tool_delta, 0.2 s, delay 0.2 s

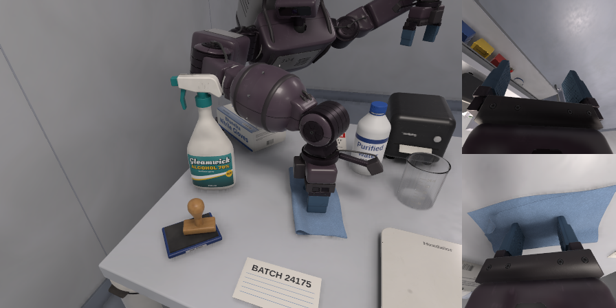R 153 409 441, 0 100 0, -13 0 -99, 60. L 634 228 1002, 0 100 0, 94 0 35, 94. Camera 422, -4 55 84, 100 7 0

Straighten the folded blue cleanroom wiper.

R495489477502501506480 L500500500
